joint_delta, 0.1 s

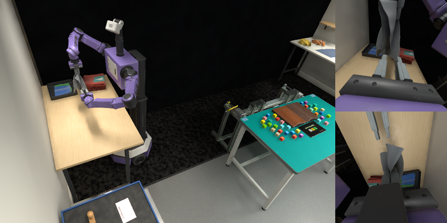R joints 128 27 77 103 -23 -106 21, 418 -40 1184, 0 0 -100, 100 -9 0, 7. L joints 87 65 73 116 164 49 -119, 415 58 1081, -8 -99 -14, -100 8 0, 26. Torso joints 810. Base. Camera 761 1651 2219, -47 -60 -65, -83 56 8

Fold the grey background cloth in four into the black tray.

R500500500500500500500499 L499495501500503494501500
